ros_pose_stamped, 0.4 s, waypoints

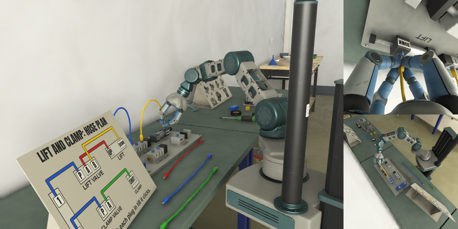R 719 -27 76, 31 47 -83, -18 88 43, 8, tips 0 -13 155, 14 0 156, 0 14 156, -13 0 155. Base. Camera -464 916 521, 74 -62 -26, -65 -76 -3
pose: {position: {x: 0.7194, y: -0.0265, z: 0.0763}, orientation: {x: -0.050, y: 0.955, z: 0.235, w: 0.172}}
gripper: {position: 0.0084}
thumb: {thumb_x: 0.0000, thumb_y: -0.0133, thumb_z: 0.1548}
index: {index_x: 0.0137, index_y: 0.0000, index_z: 0.1555}
middle: {middle_x: 0.0000, middle_y: 0.0141, middle_z: 0.1555}
ring: {ring_x: -0.0130, ring_y: 0.0000, ring_z: 0.1550}
base: {forward: 0.0000, left: 0.0000, turn_left: 0.000}

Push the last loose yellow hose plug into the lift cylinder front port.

pose: {position: {x: 0.7199, y: -0.0259, z: 0.0651}, orientation: {x: -0.050, y: 0.955, z: 0.235, w: 0.172}}
gripper: {position: 0.0000}
thumb: {thumb_x: 0.0000, thumb_y: 0.0055, thumb_z: 0.1430}
index: {index_x: -0.0181, index_y: 0.0000, index_z: 0.1317}
middle: {middle_x: 0.0010, middle_y: -0.0178, middle_z: 0.1316}
ring: {ring_x: 0.0169, ring_y: 0.0000, ring_z: 0.1332}
base: {forward: 0.0002, left: 0.0000, turn_left: 0.000}
